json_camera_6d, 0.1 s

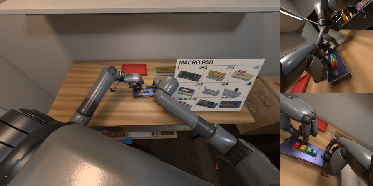R 96 -12 698, -14 56 82, 10 -81 58, 19, tips 17 22 108, 26 71 109, 6 44 75, -13 40 67. L 3 -36 699, 41 47 78, -90 32 29, 0, tips 23 -43 81, 24 -49 124, 6 -44 75, -13 -41 67. Head 22 56. Camera 595, 0 -56 -83
{"right": {"position": [0.096, -0.012, 0.698], "rotation": [-0.986, -0.158, -0.058, 0.097, -0.812, 0.576], "gripper": 0.019, "thumb": [0.017, 0.022, 0.108], "index": [0.026, 0.071, 0.109], "middle": [0.006, 0.044, 0.075], "ring": [-0.013, 0.040, 0.067]}, "left": {"position": [0.003, -0.036, 0.699], "rotation": [0.112, 0.823, -0.557, -0.905, 0.317, 0.285], "gripper": 0.000, "thumb": [0.023, -0.043, 0.081], "index": [0.024, -0.049, 0.124], "middle": [0.006, -0.044, 0.075], "ring": [-0.013, -0.041, 0.067]}, "head": [0.382, 0.978]}

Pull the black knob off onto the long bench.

{"right": {"position": [0.097, -0.012, 0.699], "rotation": [-0.986, -0.159, -0.058, 0.097, -0.811, 0.577], "gripper": 0.013, "thumb": [0.017, 0.027, 0.108], "index": [0.025, 0.066, 0.109], "middle": [0.006, 0.044, 0.075], "ring": [-0.013, 0.040, 0.067]}, "left": {"position": [0.004, -0.032, 0.705], "rotation": [0.113, 0.822, -0.558, -0.908, 0.314, 0.279], "gripper": 0.000, "thumb": [0.023, -0.044, 0.081], "index": [0.023, -0.047, 0.124], "middle": [0.006, -0.044, 0.075], "ring": [-0.013, -0.041, 0.067]}, "head": [0.382, 0.978]}
